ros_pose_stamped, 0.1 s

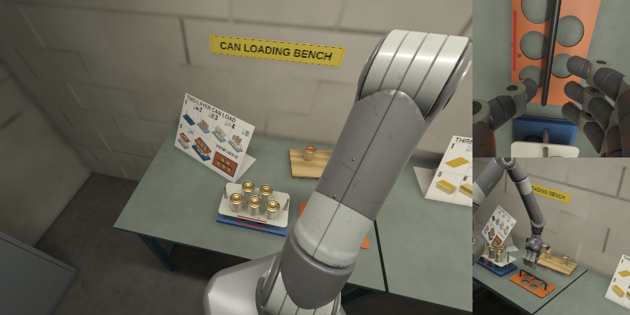R 292 -361 158, 0 0 -100, -91 42 0, 30, tips 0 -28 176, 30 25 178, 0 25 178, -30 25 178. Base. Camera 14 135 927, 62 -18 -76, -28 -96 0
pose: {position: {x: 0.2920, y: -0.3614, z: 0.1581}, orientation: {x: 0.540, y: -0.842, z: -0.001, w: 0.001}}
gripper: {position: 0.0297}
thumb: {thumb_x: 0.0000, thumb_y: -0.0278, thumb_z: 0.1760}
index: {index_x: 0.0303, index_y: 0.0250, index_z: 0.1783}
middle: {middle_x: 0.0000, middle_y: 0.0252, middle_z: 0.1782}
ring: {ring_x: -0.0303, ring_y: 0.0250, ring_z: 0.1776}
base: {forward: 0.0000, left: 0.0000, turn_left: 0.000}

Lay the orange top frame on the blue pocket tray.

pose: {position: {x: 0.2887, y: -0.3729, z: 0.1320}, orientation: {x: 0.510, y: -0.860, z: -0.001, w: 0.001}}
gripper: {position: 0.0293}
thumb: {thumb_x: 0.0000, thumb_y: -0.0277, thumb_z: 0.1760}
index: {index_x: 0.0303, index_y: 0.0254, index_z: 0.1784}
middle: {middle_x: 0.0000, middle_y: 0.0253, middle_z: 0.1785}
ring: {ring_x: -0.0303, ring_y: 0.0254, ring_z: 0.1777}
